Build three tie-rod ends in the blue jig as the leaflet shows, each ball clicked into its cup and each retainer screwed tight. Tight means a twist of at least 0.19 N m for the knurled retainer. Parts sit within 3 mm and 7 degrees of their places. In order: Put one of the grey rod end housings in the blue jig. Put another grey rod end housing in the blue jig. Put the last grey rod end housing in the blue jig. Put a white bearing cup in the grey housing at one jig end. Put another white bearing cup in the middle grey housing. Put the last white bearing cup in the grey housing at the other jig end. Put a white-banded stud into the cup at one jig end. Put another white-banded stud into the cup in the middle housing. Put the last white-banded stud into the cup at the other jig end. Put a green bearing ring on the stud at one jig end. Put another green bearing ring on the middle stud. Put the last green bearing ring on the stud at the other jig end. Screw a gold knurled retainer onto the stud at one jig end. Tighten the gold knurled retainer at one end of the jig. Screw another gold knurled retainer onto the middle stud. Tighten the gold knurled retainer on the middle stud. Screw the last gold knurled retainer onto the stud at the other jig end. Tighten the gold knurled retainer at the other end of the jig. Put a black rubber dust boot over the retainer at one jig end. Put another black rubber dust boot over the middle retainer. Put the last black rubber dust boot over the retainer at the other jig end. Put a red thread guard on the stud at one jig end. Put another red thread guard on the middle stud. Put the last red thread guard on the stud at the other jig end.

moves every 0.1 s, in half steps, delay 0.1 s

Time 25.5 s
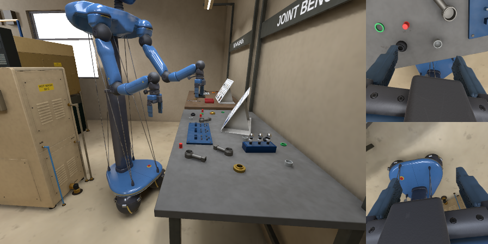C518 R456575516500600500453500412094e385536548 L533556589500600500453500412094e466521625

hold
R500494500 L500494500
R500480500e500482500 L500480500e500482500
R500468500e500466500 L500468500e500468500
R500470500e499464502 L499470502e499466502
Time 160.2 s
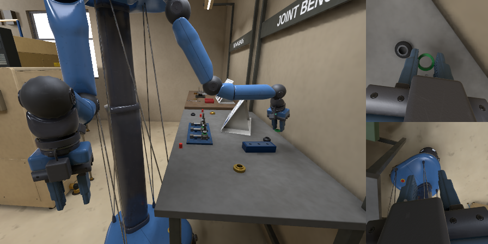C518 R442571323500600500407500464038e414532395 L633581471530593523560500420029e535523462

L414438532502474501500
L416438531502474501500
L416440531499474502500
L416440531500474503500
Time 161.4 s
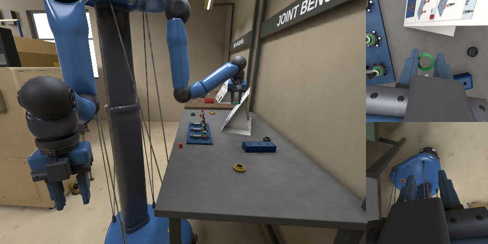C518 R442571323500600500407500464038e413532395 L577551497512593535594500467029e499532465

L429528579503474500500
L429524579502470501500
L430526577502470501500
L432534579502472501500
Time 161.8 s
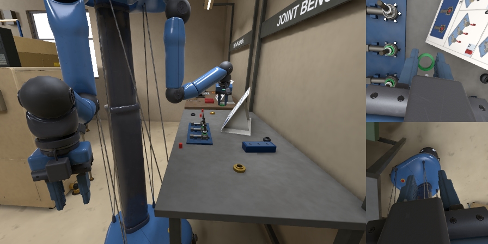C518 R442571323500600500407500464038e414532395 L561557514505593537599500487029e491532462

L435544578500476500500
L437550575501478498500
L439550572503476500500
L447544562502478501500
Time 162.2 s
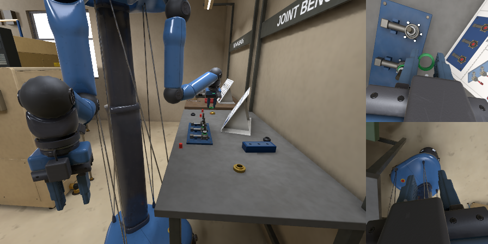C518 R442571323500600500407500464038e414532395 L547566531498593537600500505029e489532459

L462532546502484501500
L476520527502490501500
L490508513
hold
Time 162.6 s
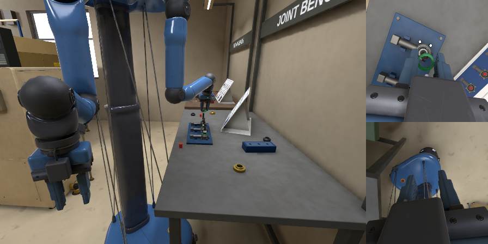C518 R442571323500600500407500464038e414532395 L538573541493593537598500518029e491532459

hold
L497504500
L496514499
L497532500
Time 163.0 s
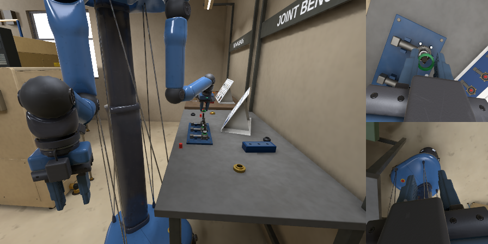C518 R442571323500600500407500464038e414532395 L537574541493593537598500518029e491532459

L500550500
L500556500
L500552500
L500542500
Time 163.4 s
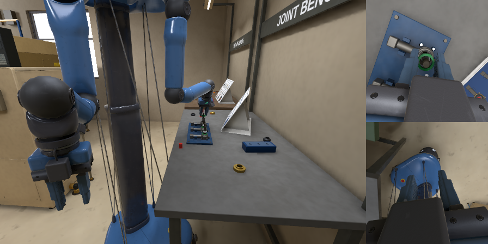C518 R442571323500600500407500464038e414532395 L537583541493593537598501518029e490532458

L498532499
L498526499
L500520500
L500512500
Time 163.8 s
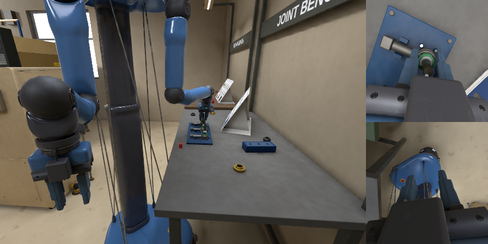C518 R442571323500600500407500464038e414532395 L537591541493593537598500518029e490532458

hold
hold
hold
L500498500500500500514
L500498500500500500513
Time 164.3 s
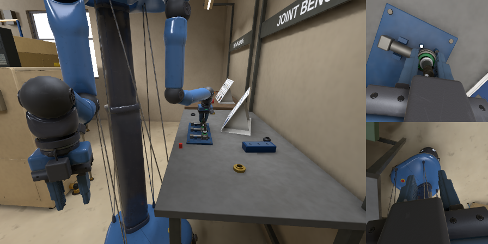C518 R442571323500600500407500464038e414532395 L537593541493593537598500518029e490532458

hold
L500500500
L500492500
L501474498
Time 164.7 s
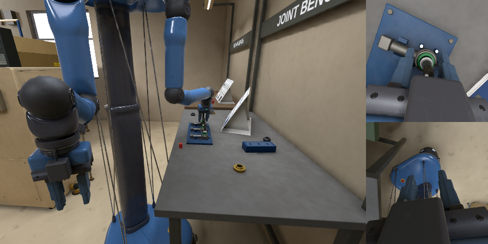C518 R442571323500600500407500464038e414532395 L537593541493593537598500518042e490532458

L514458485498498496524
L536448460496498492500
L554442440496496489500
L561442431494496488500
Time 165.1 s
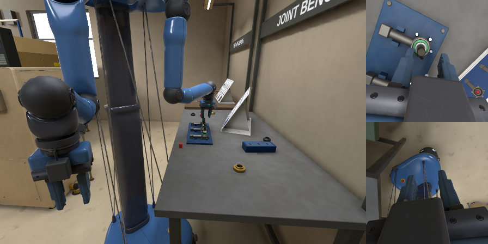C518 R442571323500600500407500464038e414532395 L542583535496593535598497519042e489532457

L563444428493496490500
L563446428493496490500
L563446428490496490500
L563444428490496490500
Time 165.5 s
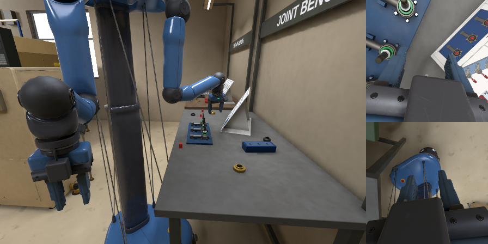C518 R442571323500600500407500464038e414532395 L556570519503595531597489523066e488532459

L563444428489496491500
L563444428490496493500
L558448421492496491500
L550456412490496487500
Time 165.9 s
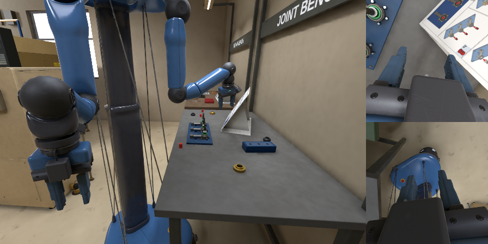C518 R442571323500600500407500464038e414532395 L570558503508596526595485527066e494532464

L529476404489496489500
L498502398486494495500
L474518396486494499500
L465524398487494500500
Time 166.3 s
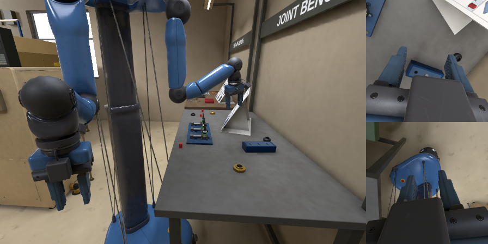C518 R442571323500600500407500464038e414532395 L573555482513597518593481532066e495532464

L465520395487494500500
L469512393487496497500
L475508392487496497500
L477506392488496499500
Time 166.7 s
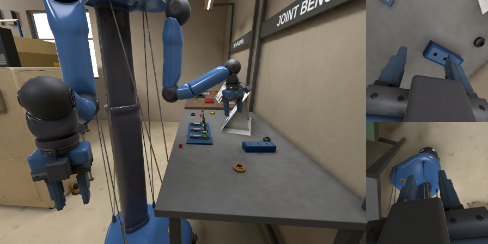C518 R442571323500600500407500464038e413532395 L566558458514598510592483537066e486532466

L479516393489494504500
L482534395491494511500
L489552403495494514500
L496568414494494511500
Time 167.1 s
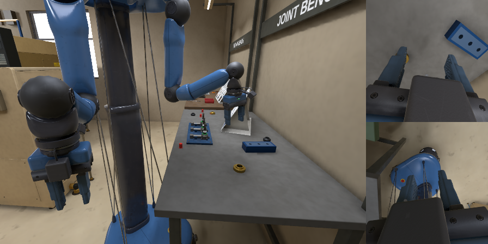C518 R442571323500600500407500464038e414532395 L562563435509599505590489541066e489532467

L501578420492494507500
L503580424494494505500
L502580426494496505500
L501578427495496506500
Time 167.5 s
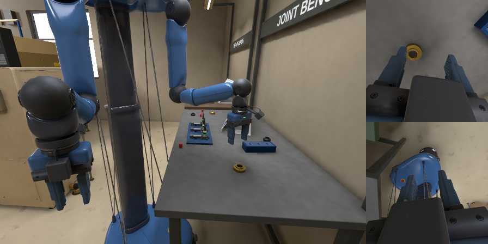C518 R442571323500600500407500464038e414532395 L562580418504600502589496545066e495532464

L500566437496496505500
L501546456498496503500
L502526474
L502510491
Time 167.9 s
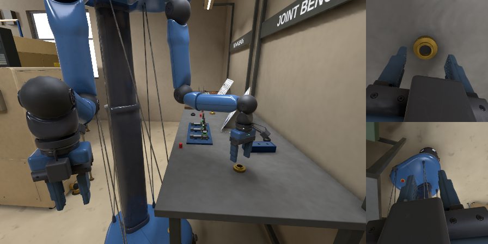C518 R442571323500600500407500464038e414532395 L562593406500600501588500548066e502532459

L500502500
L499500502
hold
L500506500
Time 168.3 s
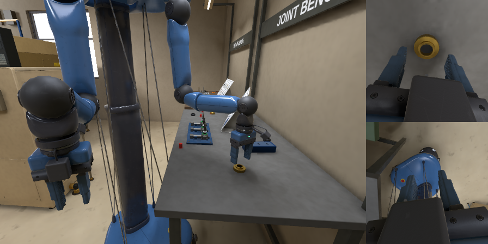C518 R442571323500600500407500464038e414532395 L562594406500600500588500548066e502532458

L500516500
L500526500
L500536500
L500538500
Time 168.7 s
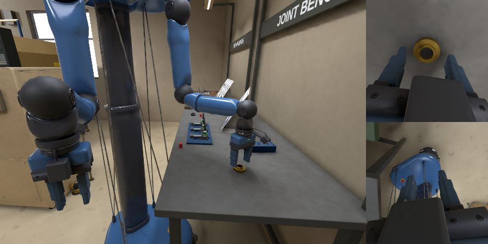C518 R442571323500600500407500464038e414532395 L562598406500600501588500548066e502532458

L497530500
L497518500498500499460
L500508500498500499460
L502502501500500500460
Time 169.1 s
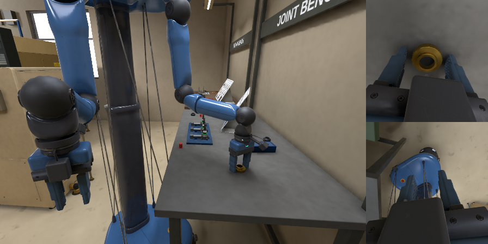C518 R442571323500600500407500464038e414532395 L562604406500600500588500548065e503531458

L500500500500500500460
L500500500500500500490
L500500500500500500490
L500500500500500500490
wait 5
L500488500500514500500
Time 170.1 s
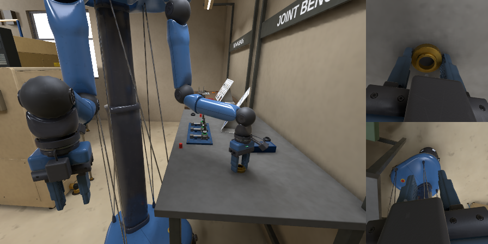C518 R442571323500600500407500464038e414532395 L562604406500600500588500548049e503531458

L499476502500534500500
L492458504500562500500
L484442508500584500500
L476436512500596500500
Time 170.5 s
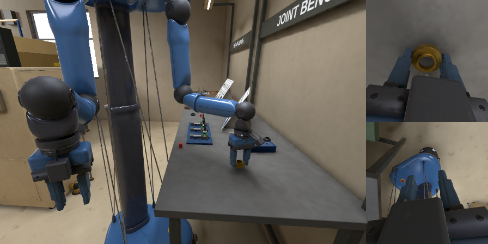C518 R442571323500600500407500464038e414532395 L561597406501600500599499514049e501532459

L471438515502600501500
L471438515502600501500
L471438515502600501500
L473438515502600501500
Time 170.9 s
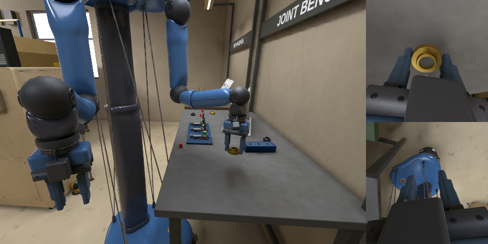C518 R442571323500600500407500464038e414532395 L555583409501600500582499442049e497532463

L473442515500594500500
L479456511500570500500
L487474507502544501500
L495488504502522501500
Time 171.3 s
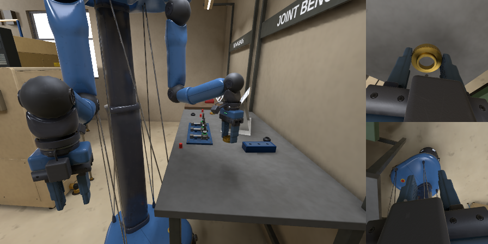C518 R442571323500600500407500464038e414532395 L550572412501600500534499406049e493532466

hold
hold
hold
L500498500 B499501500
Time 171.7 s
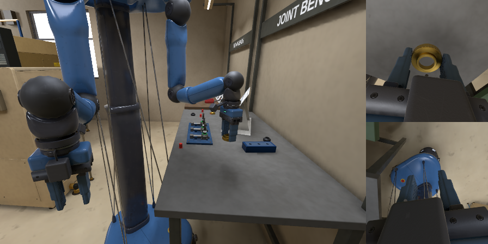C518 R442571323500600500407500464038e414532395 L549571412500600500528500404049e493532466

B495505500
B491509500
B488512499
B485516499
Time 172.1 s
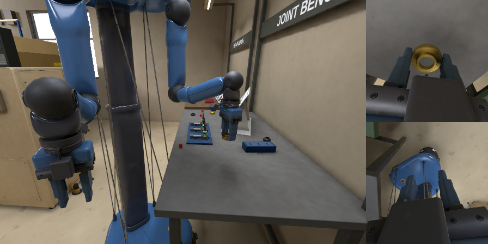C518 R442571326500600500407500464038e414532398 L550571415500600500528500404049e494532469

B482520500
B479522500
B476525499
B473528499
